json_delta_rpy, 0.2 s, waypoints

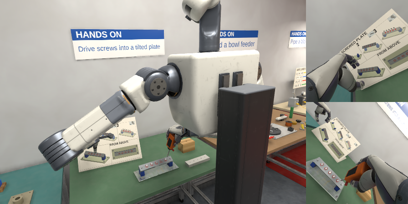R 330 -3 224, 45 -2 -89, 87 22 43, 36, tips 16 22 124, 22 73 126, 4 73 126, -13 66 122, -28 68 109. L 559 397 194, 42 -3 -91, -90 7 -42, 50, tips 15 -14 124, 23 -79 126, 6 -79 125, -10 -40 66, -21 -39 59. Base. Camera -455 463 701, 88 -40 -26, -43 -90 -5

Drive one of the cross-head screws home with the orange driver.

{"right": {"position": {"x": -6.3, "y": 9.6, "z": -6.3}, "rotation": {"roll": -0.1, "pitch": -1.5, "yaw": 1.1}, "grip": 0.22, "thumb": {"thumb_x": 4.0, "thumb_y": 43.0, "thumb_z": -18.3}, "index": {"index_x": -1.4, "index_y": -27.5, "index_z": -8.9}, "middle": {"middle_x": 0.3, "middle_y": -16.6, "middle_z": -5.3}, "ring": {"ring_x": 0.1, "ring_y": -0.7, "ring_z": -0.2}, "little": {"little_x": 0.1, "little_y": -0.1, "little_z": 0.0}}, "left": {"position": {"x": 0.2, "y": -0.2, "z": 0.3}, "thumb": {"thumb_x": -0.1, "thumb_y": 0.0, "thumb_z": 0.0}, "index": {"index_x": 0.0, "index_y": 0.2, "index_z": 0.0}, "ring": {"ring_x": 0.0, "ring_y": 0.0, "ring_z": -0.5}, "little": {"little_x": 0.2, "little_y": -0.1, "little_z": 0.0}}, "base": {"forward": 0.0, "left": -0.1, "turn_left": 0.0}}
